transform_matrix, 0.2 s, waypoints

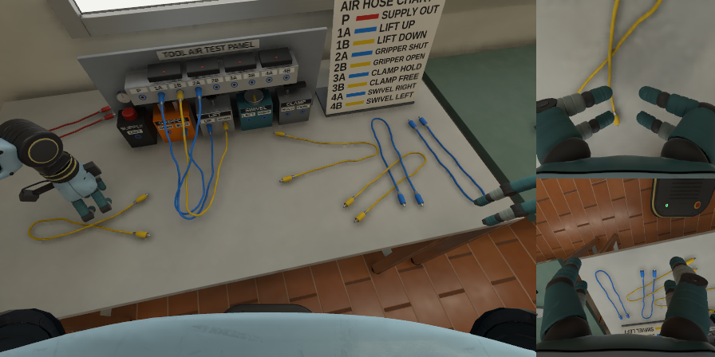R 302 -450 191, 0 0 -100, 0 100 0, 112, tips 19 -66 131, 19 66 131, -19 66 131, -19 -66 131. L 391 400 46, -1 1 -100, 84 55 0, 28, tips 19 22 109, 19 -22 109, -19 -22 109, -19 22 109. Base. Head 0 60. Camera 119 0 615, 51 0 -86, 0 -100 0
right matrix: -1.000 -0.002 -0.001 0.302 -0.002 1.000 -0.001 -0.450 0.001 -0.001 -1.000 0.191; gripper: 0.112; thumb: 0.019 -0.066 0.131; index: 0.019 0.066 0.131; middle: -0.019 0.066 0.131; ring: -0.019 -0.066 0.131
left matrix: -0.549 0.836 -0.009 0.391 0.836 0.549 0.010 0.400 0.014 -0.002 -1.000 0.046; gripper: 0.028; thumb: 0.019 0.022 0.109; index: 0.019 -0.022 0.109; middle: -0.019 -0.022 0.109; ring: -0.019 0.022 0.109
base: 0.000 0.000 0.000
head: -0.002 1.040

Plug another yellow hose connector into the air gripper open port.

right matrix: -1.000 -0.002 0.002 0.302 -0.002 1.000 0.000 -0.450 -0.002 0.000 -1.000 0.191
left matrix: -0.555 0.832 -0.010 0.414 0.832 0.555 0.010 0.345 0.014 -0.003 -1.000 0.030; thumb: 0.019 0.023 0.109; index: 0.019 -0.023 0.109
base: 0.000 -0.001 0.000
head: -0.005 1.035
